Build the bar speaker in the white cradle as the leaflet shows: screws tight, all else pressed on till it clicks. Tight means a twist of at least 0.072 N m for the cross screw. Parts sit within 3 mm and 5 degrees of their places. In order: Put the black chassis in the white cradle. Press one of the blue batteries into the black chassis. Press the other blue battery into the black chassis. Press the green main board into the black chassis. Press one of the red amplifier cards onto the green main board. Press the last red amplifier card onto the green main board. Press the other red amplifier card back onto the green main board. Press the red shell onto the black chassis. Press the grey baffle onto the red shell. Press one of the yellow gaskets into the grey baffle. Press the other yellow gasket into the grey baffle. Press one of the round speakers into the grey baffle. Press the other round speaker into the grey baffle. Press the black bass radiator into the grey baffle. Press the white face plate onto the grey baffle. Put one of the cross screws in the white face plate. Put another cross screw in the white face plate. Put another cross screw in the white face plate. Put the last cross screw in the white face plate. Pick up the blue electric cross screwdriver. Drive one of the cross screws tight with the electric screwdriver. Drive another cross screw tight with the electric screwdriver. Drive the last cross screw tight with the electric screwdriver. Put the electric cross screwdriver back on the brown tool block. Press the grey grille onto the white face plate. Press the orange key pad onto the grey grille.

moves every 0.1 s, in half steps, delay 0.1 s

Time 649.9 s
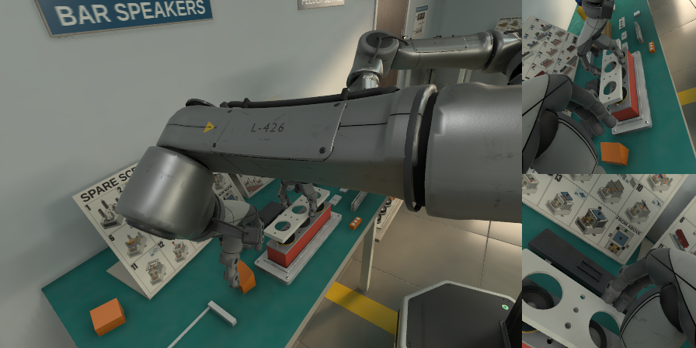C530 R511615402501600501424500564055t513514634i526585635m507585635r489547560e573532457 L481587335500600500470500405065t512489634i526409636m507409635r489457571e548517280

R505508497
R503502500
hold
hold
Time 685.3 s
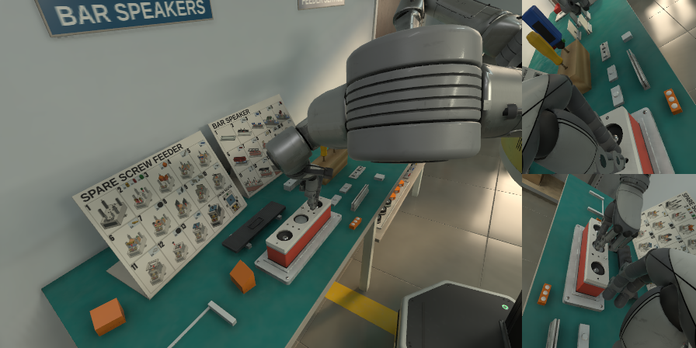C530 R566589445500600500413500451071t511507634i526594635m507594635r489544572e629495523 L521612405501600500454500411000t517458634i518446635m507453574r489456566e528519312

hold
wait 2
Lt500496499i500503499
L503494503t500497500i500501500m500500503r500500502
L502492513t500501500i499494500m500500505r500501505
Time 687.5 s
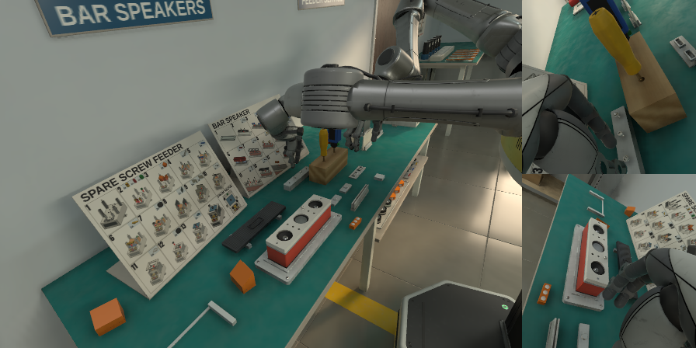C530 R566589445500600500413500451071t511507634i526594635m507594635r489544572e629495523 L515616475501600499453500411006t516466635i517433636m507453580r489457571e527536377

L501542523
L502538513
L505532507
L505524504
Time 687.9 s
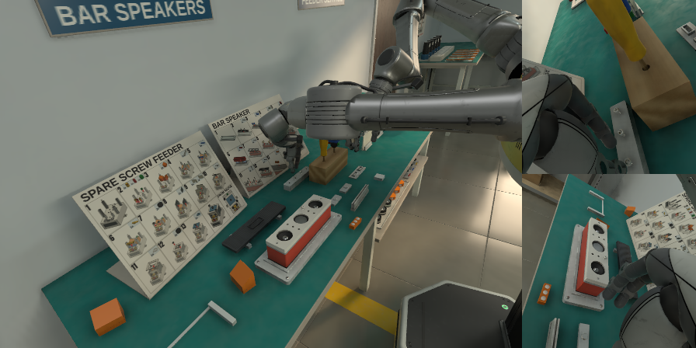C530 R566589445500600500413500451071t511507634i526594635m507594635r489544572e629495523 L515625480501600500454500411007t516466635i517433636m507453580r489457571e529543382

L502516501
L500508500e506506511
Le505502507
hold
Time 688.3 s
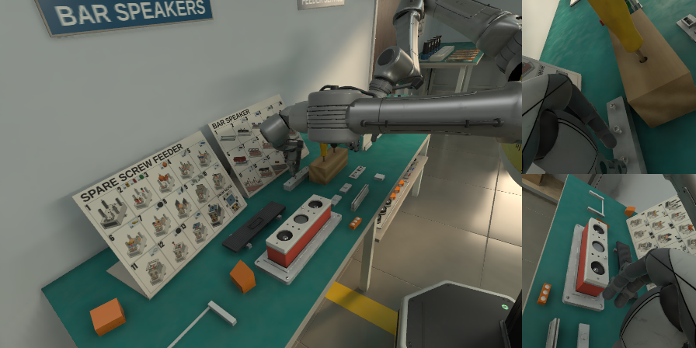C530 R566589445500600500413500451071t511507634i526594635m507594635r489544572e629495523 L515627480501600500454500411007t516466635i517433636m507453580r489457571e529545383

hold
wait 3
L502496494
hold
hold
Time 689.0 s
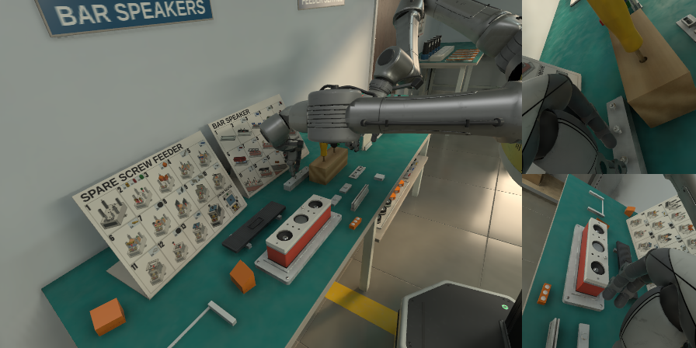C530 R566589445500600500413500451071t511507634i526594635m507594635r489544572e629495523 L515627480501600500454500411007t516466635i517433636m507453580r489457571e529544383

L501498498
hold
L503502497t500499500i500501500
L503506497
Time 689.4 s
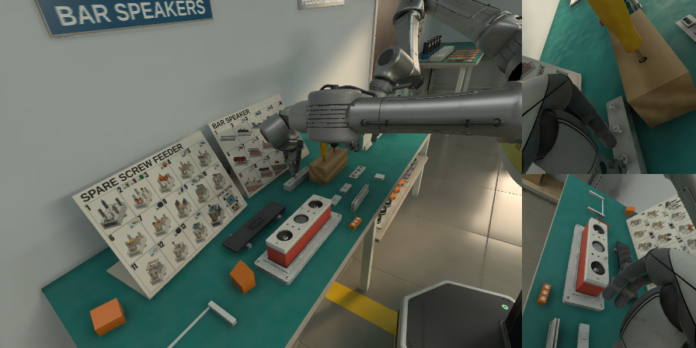C530 R566589445500600500413500451071t511507634i526594635m507594635r489544572e629495523 L515627480501600500454500411006t516466635i517433636m507453580r489457571e529545383

L503510497t500498500i500502500
L501510496
L501510496
L500508497
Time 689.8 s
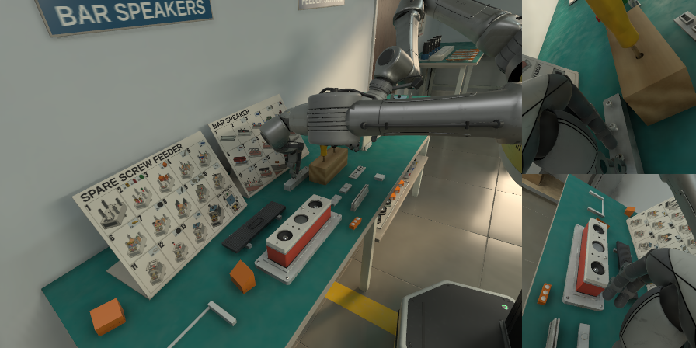C530 R566589445500600500413500451071t511507634i526594635m507594635r489544572e629495523 L515630480501600500454500411004t516464635i517435636m507453580r489457571e529547383

L501506498
hold
hold
L501498496
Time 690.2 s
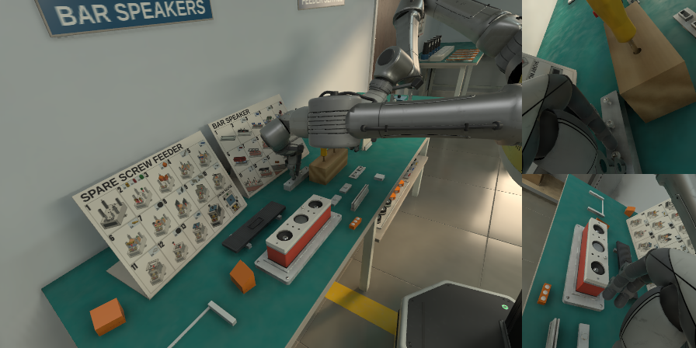C530 R566589445500600500413500451071t511507634i526594635m507594635r489544572e629495523 L515631480501600500454500411003t516464635i517435636m507453580r489457571e529548383

hold
Lt501496500i501504500
Lt501494500i501506500
Li500506500
Lt500498499i500503499
Lt501495498i501505498m500500498r500499498
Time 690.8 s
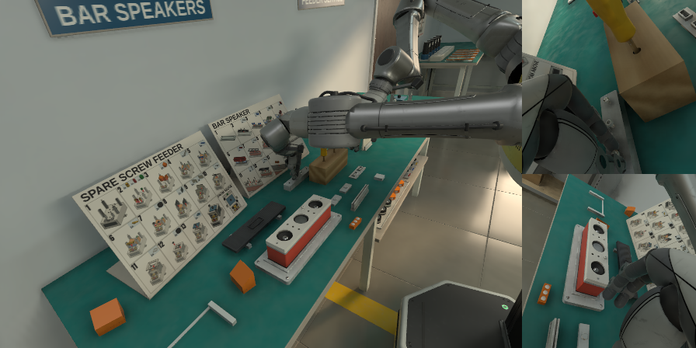C530 R566589445500600500413500451071t511507634i526594635m507594635r489544572e629495523 L515631480501600500454500411000t517461635i517438637m507453580r489457571e529547383

Lm500500496r500500497
Lt501493498i501506498r500500497
Lt500494499m500500497r500500497
hold
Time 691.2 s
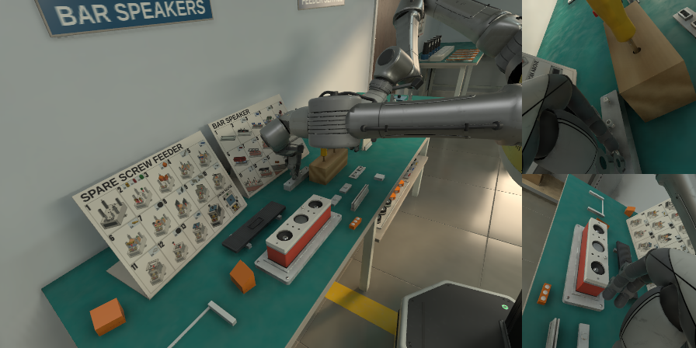C530 R566589445500600500413500451071t511507634i526594635m507594635r489544572e629495523 L515631480501600500454500411000t517460634i518439636m507453577r489457568e529548383

Lt500494499m500500498r500499498
hold
hold
L503492497
L503486497
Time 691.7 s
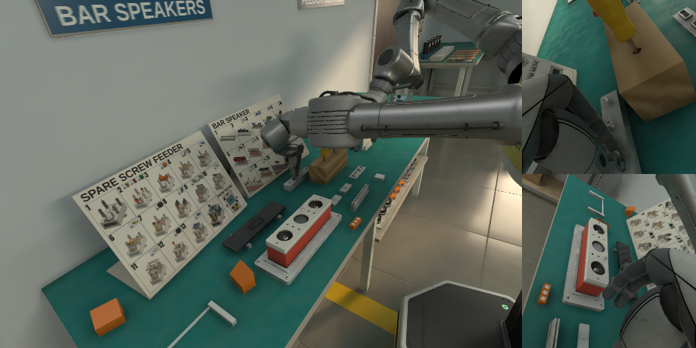C530 R566589445500600500413500451071t511507634i526594635m507594635r489544572e629495523 L515631480501600500454500411000t517460635i517439636m507453575r489456566e529547383

L501482496
L502482494
L503482497
L503482497
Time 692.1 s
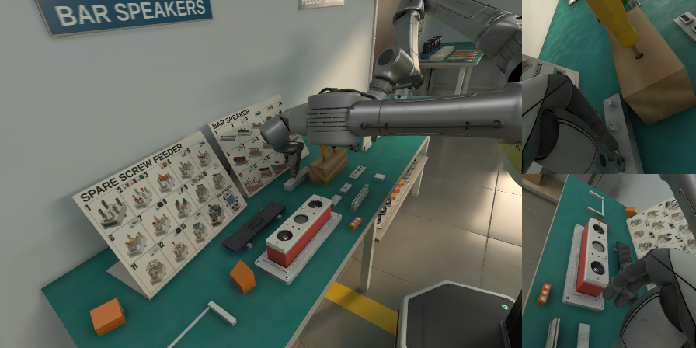C530 R566589445500600500413500451071t511507634i526594635m507594635r489544572e629495523 L515628479501600500454500411000t517460635i517439636m507453575r489456566e529545382

L503488497
hold
hold
L500484497e502494504
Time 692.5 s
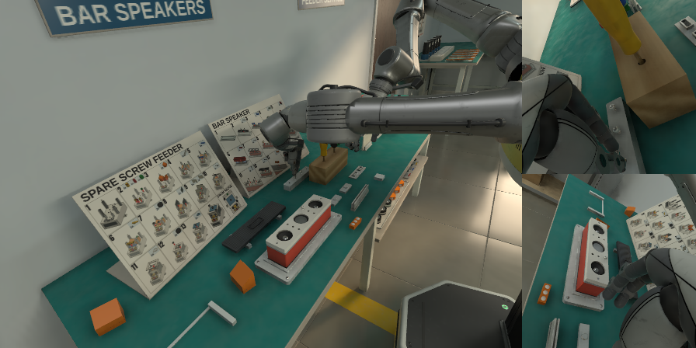C530 R566589445500600500413500451071t511507634i526594635m507594635r489544572e629495523 L515626479501600500454500411000t517460635i518439636m507453575r489456566e528544382

L498468493e498482499
L496454486e494472489
L496448475
L500458449
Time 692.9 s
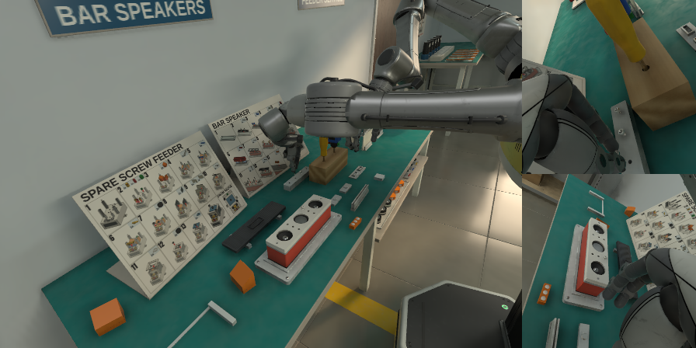C530 R566589445500600500413500451071t511507634i526594635m507594635r489544572e629495524 L514619477500600500454500411000t517460635i518439636m507453575r489456566e527537378

L505474425
L508480412e479466421
L510484407t500494498m500500499e485468420
L508484409e489472419
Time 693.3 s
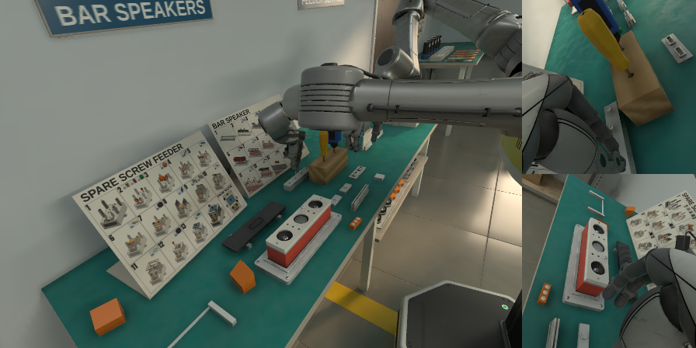C530 R566589445500600500413500451071t511507634i526594635m507594635r489544572e629495523 L515614462500600500454500411000t517460635i517439636m507453575r489456566e523528361

L508484409e492476421
L508486409t500494498e496478422
L511488409t500494498
L510486410t500494498
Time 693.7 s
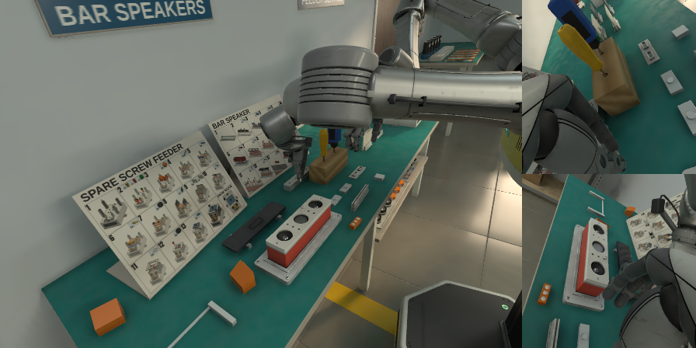C530 R566589445500600500413500451071t511507634i526594635m507594635r489544572e630495523 L517611442500600500454500411000t517460635i517439636m507452574r489456566e522522342

L508484412t500494498
L509486417t500494498e510486429
L506486423t500494499e511486435
L507488429t500494499e513490440
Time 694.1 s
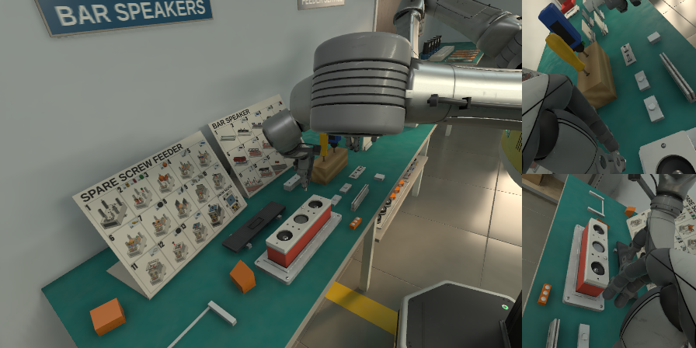C530 R566589445500600500413500451071t511507634i526594635m507594635r489544572e629495523 L519608424500600501454501411000t517460634i517439636m507452574r489456566e525518325

L507492434t500494498e513496445
L508496443t500494498e513498455
L507500453t500494498
L506510466t500494498
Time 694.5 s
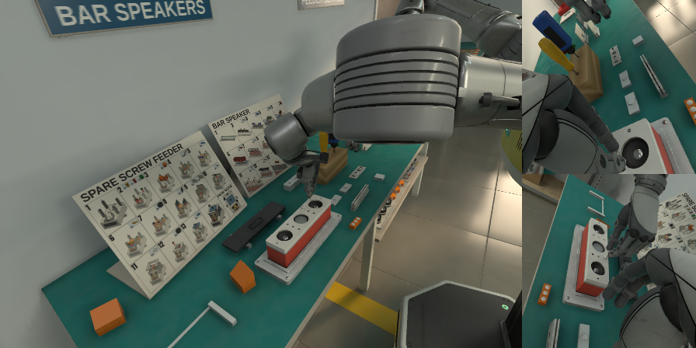C530 R566589445500600500413500451071t511507634i526594635m507594635r489544572e629495523 L520607410500600500454500411000t517460635i517439636m507452574r489456566e528517314

L506520478t500494498
L503520487t500494498
L502516491t500494499
Lt500494499
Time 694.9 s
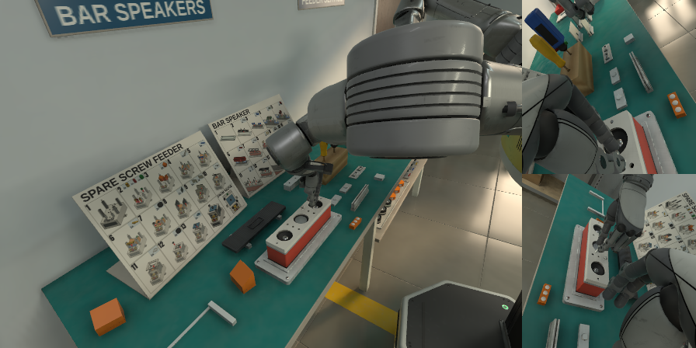C530 R566589445500600500413500451071t511507634i526594635m507594635r489544572e629495523 L521611406501600500454500411000t517460634i517439636m507452574r489456566e528519312

Lt500494498
Lt500494498
Lt499494498
Lt499494498
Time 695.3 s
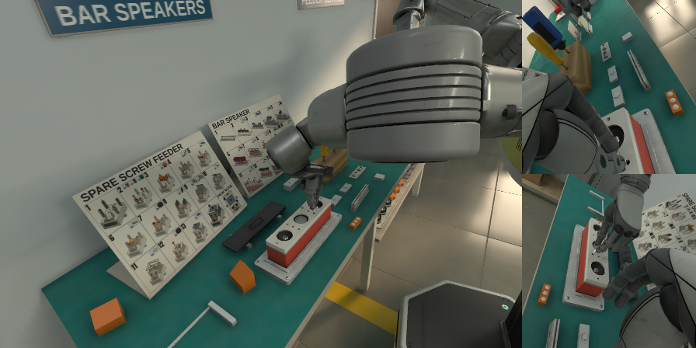C530 R566589445500600500413500451071t511507634i526594635m507594635r489544572e629495523 L521611406501600500454500411000t517460635i517439636m507452574r489456566e528519312

Lt499494498
Lt499494498
L503498503t499494498
Lt499494498
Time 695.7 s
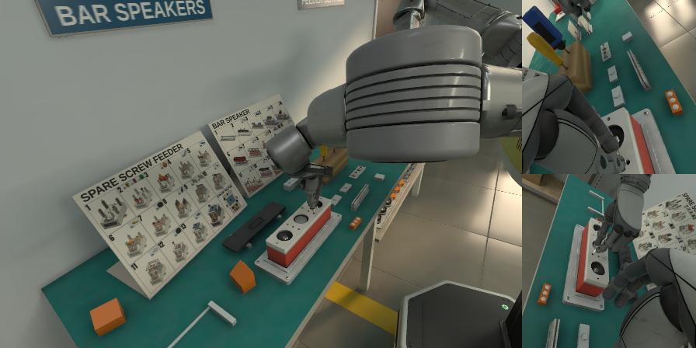C530 R566589445500600500413500451071t511507634i526594635m507594635r489544572e629495523 L521611406501600500454500411000t517460635i518439636m507452574r489456566e528519312

Lt499494499
Lt499494499
Lt499494498
Lt499494498
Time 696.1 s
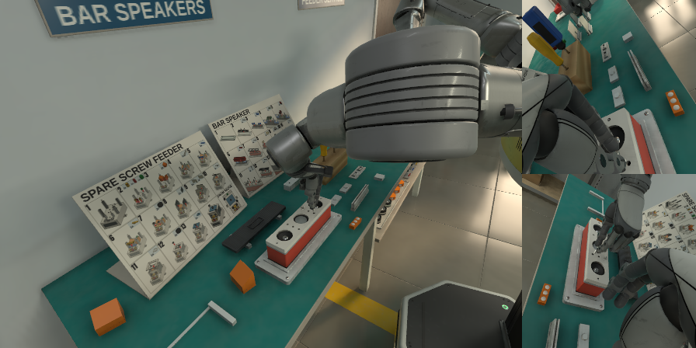C530 R566589445500600500413500451071t511507634i526594635m507594635r489544572e629495523 L521611406501600500454500411000t517460635i518439636m507452574r489456566e528519312

L501500498501500498500t499494498
L501500498500500497500t499494498
L500500500500500497500t499494498
L502500501501500496500t499494498
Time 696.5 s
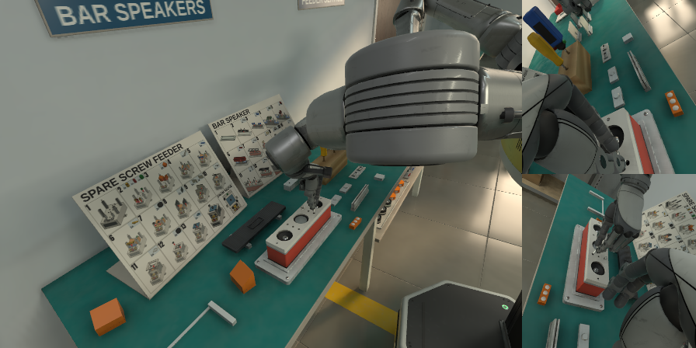C530 R566589445500600500413500451071t511507634i526594635m507594635r489544572e629495523 L521612406502600500454501411000t517460635i518439636m507452574r489456566e528520312

L503502500t499494498
L501502498500500497500t499494498
L501500498500500497500t499494498
L500500500501500496500t499494499
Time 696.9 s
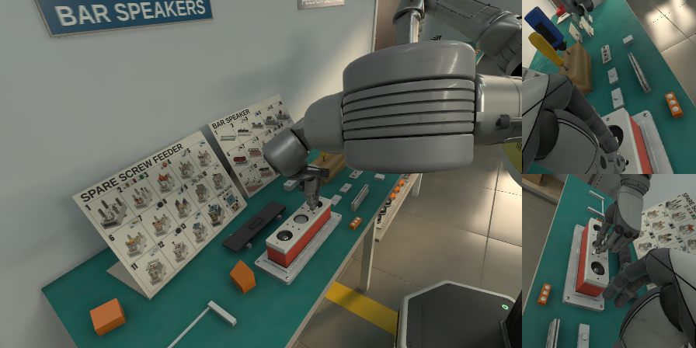C530 R566589445500600500413500451071t511507634i526594635m507594635r489544572e629495523 L521612406505600500454503411000t517460634i518439636m507452574r489456566e528521312

L500500500501500496500t499494499
L501500498500500497500t499494498
L503500500500500497500t499494498
L503500500500500497500t499494498
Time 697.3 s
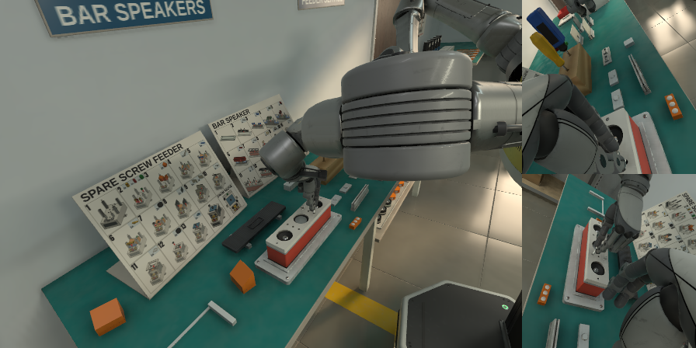C530 R566589445500600500413500451071t511507634i526594635m507594635r489544572e629495523 L521613406508600501454505411000t517460635i518439636m507452574r489456566e527523312

Lt499494498
Lt499494498
Lt499494498
Lt499494498
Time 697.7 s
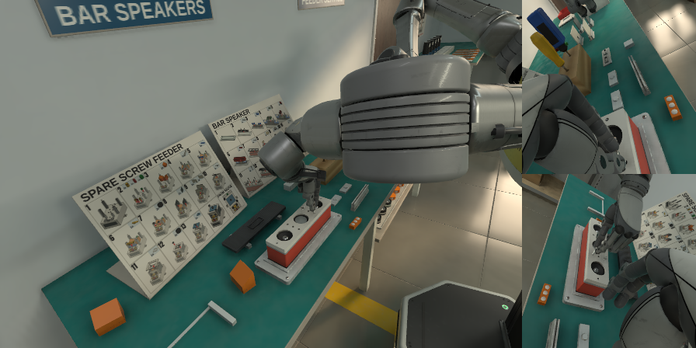C530 R566589445500600500413500451071t511507634i526594635m507594635r489544572e629495523 L520613406509600501454505411000t517460634i518439636m507452574r489456566e527523312

L503500500t499494498
L502502501t499494499
L502504501t499494499
L502504501498500499500t499494498
L503504500t499494498
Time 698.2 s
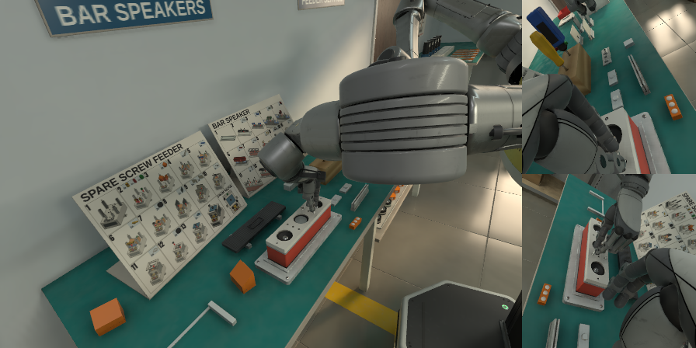C530 R566589445500600500413500451071t511507634i526594635m507594635r489544572e629495523 L520614406509600501454505411000t517460635i518439636m507452574r489456566e527524312

L503504500t499494498
L503504500t499494498
L500504500497500500500t499494498
L500504500t499494498
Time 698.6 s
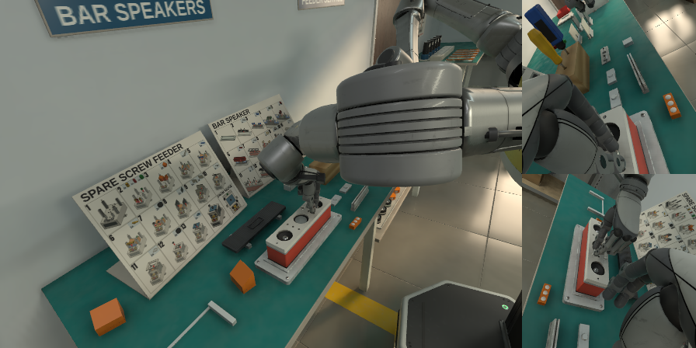C530 R566589445500600500413500451071t511507634i526594635m507594635r489544572e629495523 L520615406509600500454504411000t517460635i518439636m507452574r489456566e526525313

L502504501t499494498
L503504500t499494498
L501502498500500500500t499494499
Lt499494499
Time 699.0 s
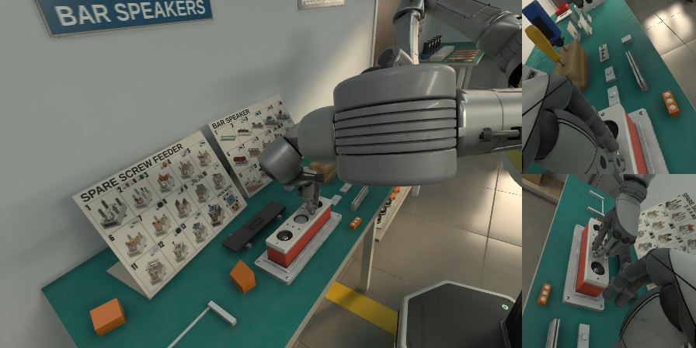C530 R566589445500600500413500451071t511507634i526594635m507594635r489544572e629495523 L520616406510600499454503411000t517460634i518439636m507452574r489456566e526525314

Lt499494498
Lt499494498
Lt499497499i500503499
Lt500500501i500501500
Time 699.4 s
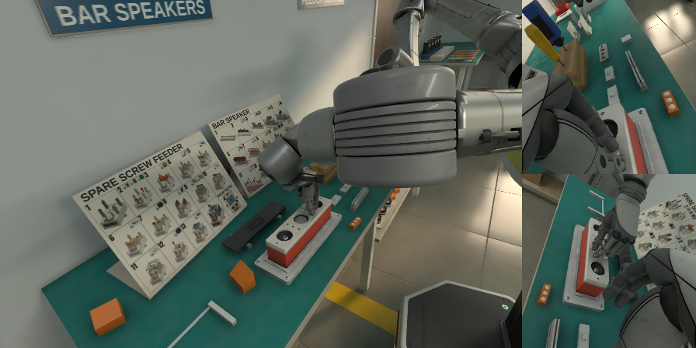C530 R566589445500600500413500451071t511507634i526594635m507594635r489544572e629495523 L520616406510600499454503411000t517460635i517439636m507452574r489456566e526525314

Lt500501500i500499500
hold
Lt500501500i500499500
Lt500501500i500498500
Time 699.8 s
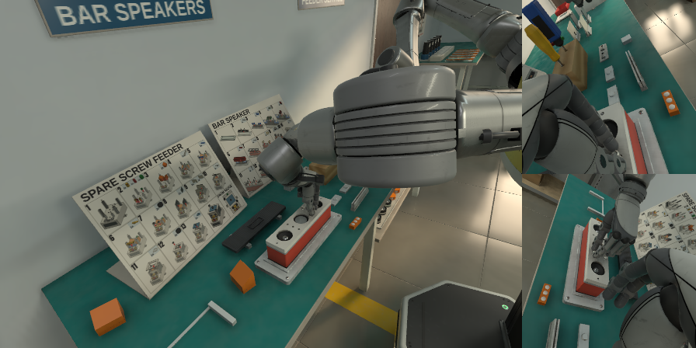C530 R566589445500600500413500451071t511507634i526594635m507594635r489544572e629495523 L520616406510600499454503411000t517461635i517438636m507453574r489456566e526525314

Lt499505500i499495500
Lt499505499m500500502r500501503
Lr500501504
Lt500501500m500500502r500501504
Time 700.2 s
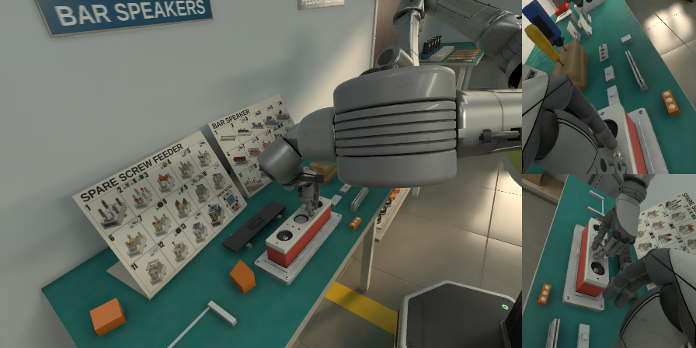C530 R566589445500600500413500451071t511507634i526594635m507594635r489544572e629495523 L520616406510600499454503411007t516466635i517433636m507453575r489456567e526525314

Lm499500502r500500503
Lm499500502
Lm500500502
Lt500500499m500500502
Lm500500502
Lm500500502
